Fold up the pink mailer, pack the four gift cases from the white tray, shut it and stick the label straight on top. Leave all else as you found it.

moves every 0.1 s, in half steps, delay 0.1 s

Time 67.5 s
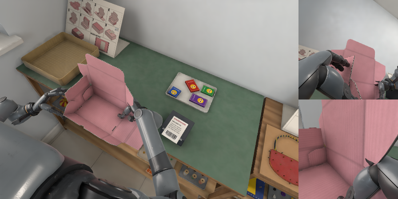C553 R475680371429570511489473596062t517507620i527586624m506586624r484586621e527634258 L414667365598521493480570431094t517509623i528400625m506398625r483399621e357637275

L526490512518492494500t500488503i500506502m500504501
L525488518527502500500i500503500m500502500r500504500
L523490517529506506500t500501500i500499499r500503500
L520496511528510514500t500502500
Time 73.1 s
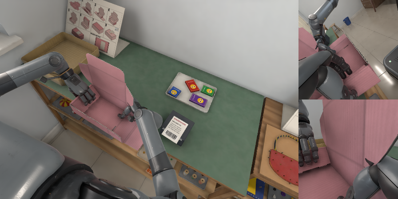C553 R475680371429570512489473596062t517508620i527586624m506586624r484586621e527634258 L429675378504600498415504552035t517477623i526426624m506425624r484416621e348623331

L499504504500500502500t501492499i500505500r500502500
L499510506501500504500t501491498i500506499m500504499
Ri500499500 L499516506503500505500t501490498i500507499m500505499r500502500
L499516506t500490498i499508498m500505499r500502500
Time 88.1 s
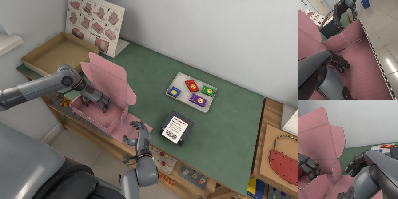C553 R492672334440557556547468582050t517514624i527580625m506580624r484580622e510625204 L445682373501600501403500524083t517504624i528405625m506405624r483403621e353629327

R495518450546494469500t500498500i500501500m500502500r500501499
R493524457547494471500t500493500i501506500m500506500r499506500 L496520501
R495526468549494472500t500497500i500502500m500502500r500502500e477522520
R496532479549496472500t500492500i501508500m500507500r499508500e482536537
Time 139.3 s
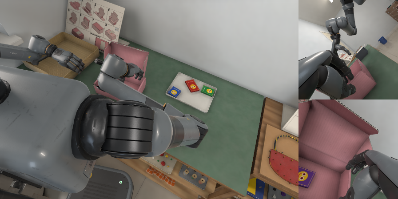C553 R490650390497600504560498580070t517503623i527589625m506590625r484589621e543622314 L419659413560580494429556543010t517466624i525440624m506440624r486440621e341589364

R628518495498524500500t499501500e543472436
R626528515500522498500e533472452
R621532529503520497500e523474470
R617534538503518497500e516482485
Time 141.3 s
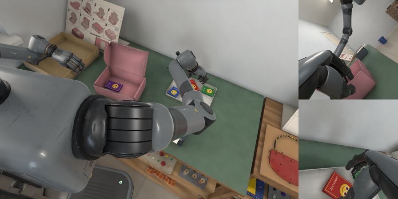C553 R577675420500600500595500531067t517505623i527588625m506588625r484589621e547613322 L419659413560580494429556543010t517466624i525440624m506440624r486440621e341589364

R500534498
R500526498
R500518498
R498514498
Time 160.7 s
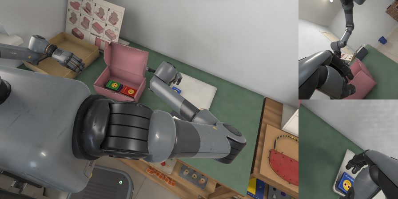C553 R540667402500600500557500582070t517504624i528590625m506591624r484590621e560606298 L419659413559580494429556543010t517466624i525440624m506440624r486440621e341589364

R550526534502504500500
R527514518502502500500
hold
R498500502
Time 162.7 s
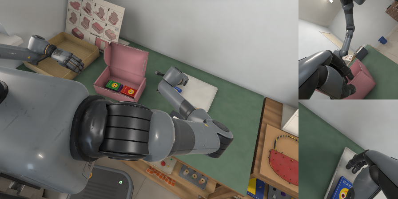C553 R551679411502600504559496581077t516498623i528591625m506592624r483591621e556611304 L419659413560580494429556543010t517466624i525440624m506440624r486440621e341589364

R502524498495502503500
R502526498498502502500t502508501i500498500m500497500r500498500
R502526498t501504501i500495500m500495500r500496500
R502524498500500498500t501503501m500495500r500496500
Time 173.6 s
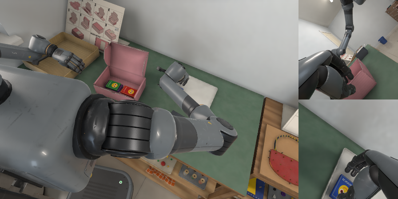C553 R551674411500600500559500581049t517514624i526579625m506581625r485577621e558608304 L419659413560580494429556543010t517466624i525440624m506440624r486440621e341589364

Rt500502500i500498500m500499500
R500502502t500510499i500494500m500497500
Rt500502500i500499500m500499500
Rt500499500m500498500
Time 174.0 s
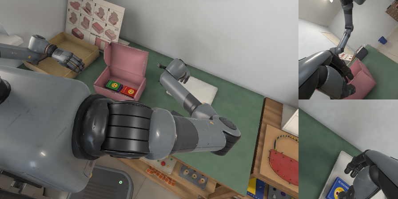C553 R551670411500600500559500581037t517521623i526573624m506577624r485576621e558606304 L419659413560580494429556543010t517466624i525440624m506440624r486440621e341589364

hold
Rt500493500i501506500m500504500r500504500
R500504500t500491500i501508500m500508500r499508500
R500508500t500495500i500505500m500505500r500504500
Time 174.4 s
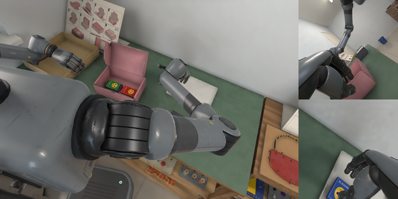C553 R551670411500600500559500581043t517517624i526576625m506577625r485577621e558606304 L419659413560580494429556543010t517466624i525440624m506440624r486440621e341589364

R500508500t500492500i501507500m500507500r499507500
R500506500t500490500i501510500m500509500r499509500
hold
hold
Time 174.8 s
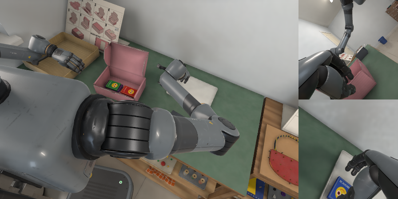C553 R551672411500600500559500581062t517507624i527586625m506587625r484586622e558607304 L419659413560580494429556543010t517466624i525440624m506440624r486440621e341589364

Ri500501500
R500500498
R503512497500504500500
R508530492500506500500e496508499
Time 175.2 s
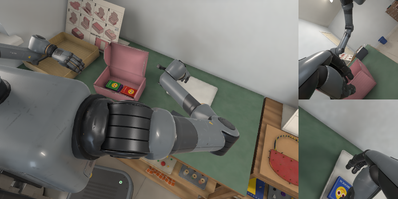C553 R551673411500600500560500580072t517502624i528591625m506591625r483591621e558608304 L419659413560580494429556543010t517466624i525440624m506440624r486440621e341589364

R508542490500506500500e494512499
R506538493500504500500t500501500e492514500
R501532496500504500500e491514502
R500524498
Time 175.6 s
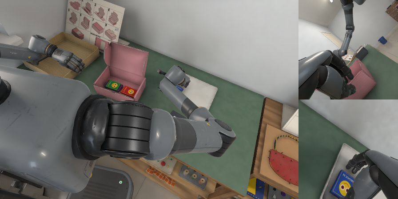C553 R553680409500600500563500578073t516501623i528591625m506591625r483591621e557610304 L419659413560580494429556543010t517466624i525440624m506440624r486440621e341589364

R501526496t501504500i500497500m500497500r500498500
Rt501507500i499495500m500495500r500496500
Ri499495500m500495500
Rt501508501i499495500m500495500r500496500
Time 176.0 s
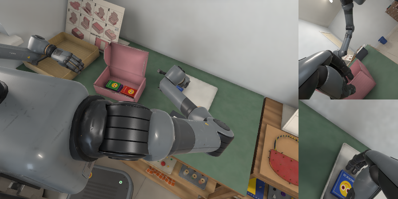C553 R553680409499600499563502577069t515502623i527587625m506588625r484588621e556610304 L418659413560580494429556543010t517466624i525440624m506440624r486440621e341589364

Rr500496500
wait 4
Rt502504501
Rt502508501i500497500m500498500
Rt502516501i499493500m500496500
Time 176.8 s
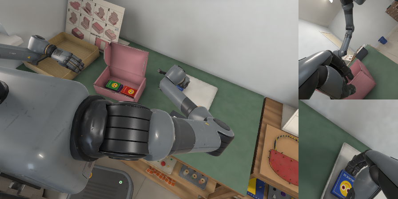C553 R553680409498600499563502577065t515501623i527583625m506583625r484584621e556610305 L418659413560580494429556543010t517466624i525440624m506440624r486440621e341590364

R501524496t502524499i499489499m500494499
Rt503527499i499490499m500495499
Rt501503500i500505500m500503500
Rt501505500i500496500m500497500r500495500
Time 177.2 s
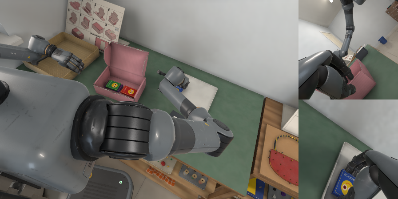C553 R553681409499600500563501577053t516510624i526578624m506581624r484584621e556611304 L419659413560580494429556543010t517466624i525440624m506440624r486440621e341590364

Rt501512499i499491499m500494499r501490500
Rt501520498i499486498m500491499r500497499
Rr500498499
R499508496t501523497i499487498r500498499
R499500496r500498500
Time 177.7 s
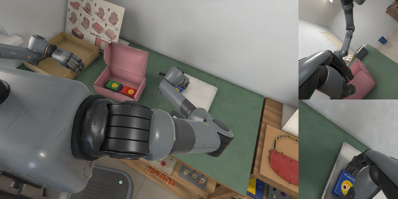C553 R553681410500600500563500577053t516509624i526578624m506580624r484581621e556611304 L419659413560580494429556543010t517466624i525440624m506440624r486440621e341589364

R500486498
R502466500
R500452502
R500448500
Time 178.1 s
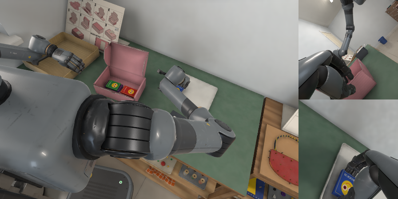C553 R553678409500600500563500577054t515509623i526578624m506580624r484582621e557609303 L419659413560580494429556543010t517466624i525440624m506440624r486440621e341590364

R500462500
R500482500
hold
hold
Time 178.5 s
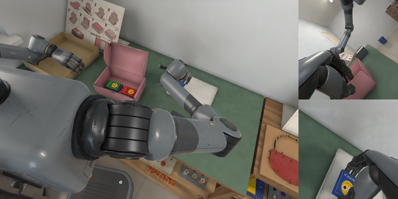C553 R553670409500600500563500577054t515509623i526578624m506580624r484582621e559606303 L419659413560580494429556543010t517466624i525440624m506440624r486440621e341589364

hold
R500500500
hold
R502500502
Rt503523498
hold
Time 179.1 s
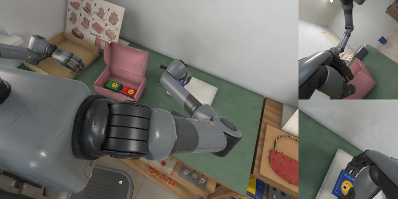C553 R553670409500600500563500577054t515509623i526578624m506580624r484582621e559606303 L419659413560580494429556543010t517466624i525440624m506440624r486440621e341589364

hold
R471488483502494500500
R442476465506490501500e513484468
R422464452506488501500
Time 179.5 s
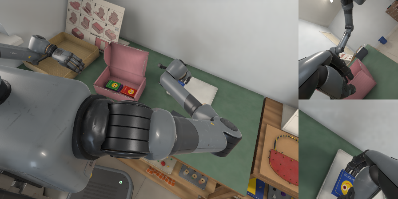C553 R551669408500600500562500579054t516509624i526578624m506580624r484581621e559606301 L419659413560580494429556542010t517466624i525440624m506440624r486440621e341590364

R407460447506486501500
R396460444504486499500
R387460446501486494500
R381464455498488489500e486524519
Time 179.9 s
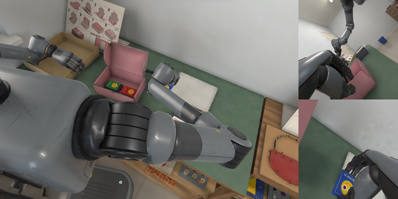C553 R531661397500600505554496584054t516509624i526578624m506580624r484581621e561604294 L419659413560580494429556543010t517466624i525440624m506440624r486440621e341590364

R374468468497490487500e474540545
R375474489499490485500e456554570
R380482506501490484500e445556584
R394494524503490488500e441544583
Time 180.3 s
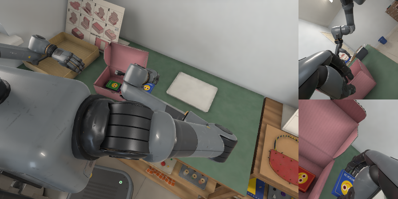C553 R505654389509599505546491588054t516509624i526578624m506580624r484581621e555612302 L419659413560580494429556543010t517466624i525440624m506440624r486440621e341589364

R416504539503488495500e448530570
R439516544499488504500e463518549
R464528543493490513500
R490540535489492520500
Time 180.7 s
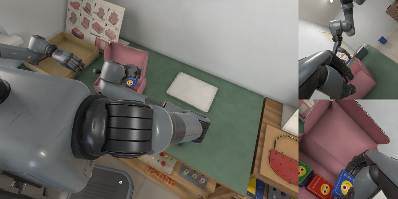C553 R486655396513599508539488591054t516509624i526578624m506580624r484581621e544619317 L419659413560580494429556543010t517466624i525440624m506440624r486440621e341590364

R505552524487494522500
R510564510491498514500
R506570501
R502568498e494512489
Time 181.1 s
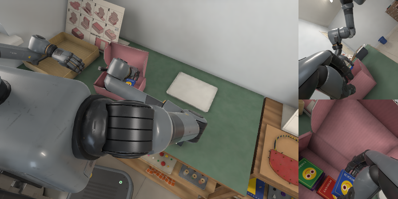C553 R485666402501600499536501593054t516509624i526578624m506580624r484581621e543621317 L419659413559580494429556543010t517466624i525440624m506440624r486440621e341589364

R498560498502500500500e493510492
R500542498
R500526498
R500512500
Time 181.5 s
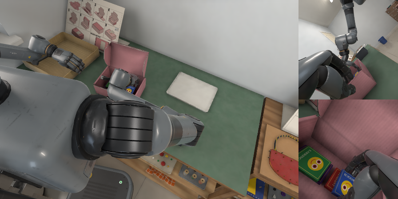C553 R485679402500600500536500593054t516509624i526578624m506580624r484581621e541623315 L419659413560580494429556543010t517466624i525440624m506440624r486440621e341590364

hold
hold
hold
Rt501512499i500493499m500496499r500499500 L501500496500496500500
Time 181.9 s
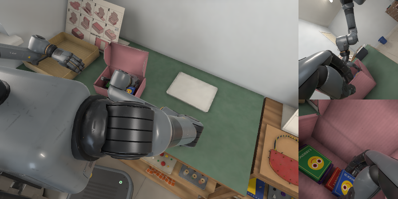C553 R485679402500600500536500593054t516509624i526578624m506580624r484581621e541624315 L419659413560580494429556543010t517466624i525440624m506440624r486440621e341590364

Rt501500500i500501500m500501500r500501500 L501500488500494500500
R500508498t500499500 L501500486500492500500
R500506498 L501502484500492500500
R500490500t500500501i500501500m500501500r500501500 L500502484500492500500
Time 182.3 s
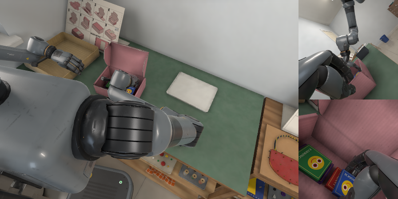C553 R485680402500600500536500593058t516506623i527580624m506581624r484582621e541624315 L419659411560580497427556539010t517466624i525440624m506440624r486440621e337588361

R502470500t500499500i500502500m500502500r500502500 L501500484500492500500
R502442500t500494500i501510500m500509500r499508500 L501500486500492500500
R500416500t501497499i501507500m500506500r500505500e516478512 L501500486500492500500
R495400495507500497500t501493500i501510500m500509500r499509500e516476512 L501500484500492500500
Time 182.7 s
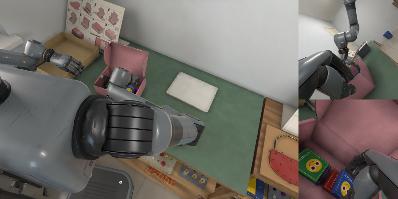C553 R485674402500600500536500593063t516504624i527583625m506584624r484585621e542622315 L419659408560580500425556535010t517466624i525440624m506440624r486440621e334587359

R492394490514500493500t501498500i500504500m500504500r500504500e512482509 L502502482500492500500
R487384485523500489500t500498500i500505500m500505500r500505500e510484512 L505504479500494500500
R485378484530502486500t500499500i500503500m500504500r500503500e506484518 L512508472500494500500
R489380495525502489500r500503500e500482527 L521514462
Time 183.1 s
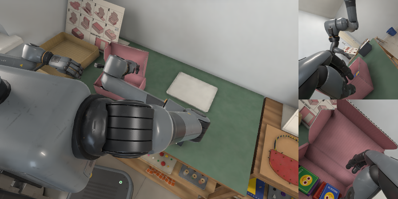C553 R483647399506599514535485592077t517499624i528593625m506593624r483593621e545617318 L420660403559580503423556531010t517466624i525440624m506440624r486440621e331587355

R494386511518500494500t500498500i500502500m500502500r500502500e496478538 L529520451
R501396535511498496500i500502500m500502500r500502500e492474547 L534524448
R506410555t500498500i500503500m500503500r500503500e489472551 L534524448
R512430576t500498500i500503500m500503500r500503500e486468552 L532522450
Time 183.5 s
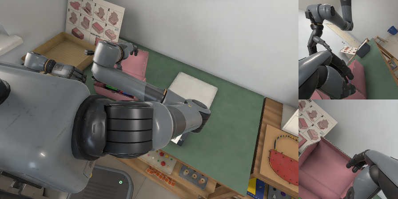C553 R482625403510596526534472590082t516497623i528595625m506596624r483596621e544613325 L426664394559580504422556530010t517466624i525440624m506440624r486440621e330589353

R514448595500498502500e483468551 L532522448
R515472610499498504500t500497500i500503500m500503500r500503500e480472547 L532522450
R517494620499498504500i500502500e474476545 L533522452
R517520620498498502500t501496499i500502500m500504500r500504500e470478545 L534526465
